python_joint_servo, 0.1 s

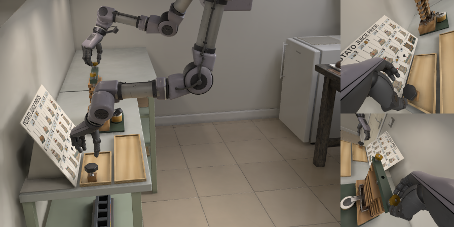R joints 23 29 79 56 -81 -53, 550 -402 289, 0 -2 -100, 66 75 -1, 28, tips 15 25 125, 22 69 125, 5 68 126, -11 40 66, -27 38 59. L joints 5 1 82 27 -59 -45, 482 211 127, 0 0 -100, -79 61 0, 54, tips 15 -12 124, 24 -81 125, 5 -81 125, -11 -40 66, -27 -38 59. Torso joints 710. Base. Camera 205 1438 757, -1 -93 -37, -100 2 -2
right.servo_j([0.403, 0.505, 1.386, 0.974, -1.413, -0.922])
right.gripper.move(0.028)
right.move_thumb(0.015, 0.025, 0.125)
right.move_index(0.022, 0.069, 0.125)
right.move_middle(0.005, 0.068, 0.126)
right.move_ring(-0.011, 0.040, 0.066)
right.move_little(-0.027, 0.038, 0.059)
left.servo_j([0.095, 0.020, 1.432, 0.464, -1.035, -0.789])
left.gripper.move(0.054)
left.move_thumb(0.015, -0.012, 0.124)
left.move_index(0.024, -0.081, 0.125)
left.move_middle(0.005, -0.081, 0.125)
left.move_ring(-0.011, -0.040, 0.066)
left.move_little(-0.027, -0.038, 0.059)
torso.move(0.710)
base.move(0.000, 0.000, 0.000)

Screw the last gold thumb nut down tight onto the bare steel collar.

right.servo_j([0.493, 0.501, 1.258, 1.051, -1.527, -1.145])
right.gripper.move(0.024)
right.move_thumb(0.015, 0.024, 0.125)
right.move_index(0.022, 0.065, 0.125)
right.move_middle(0.005, 0.063, 0.126)
left.servo_j([0.094, 0.021, 1.433, 0.464, -1.036, -0.789])
left.move_middle(0.005, -0.080, 0.125)
left.move_ring(-0.012, -0.041, 0.065)
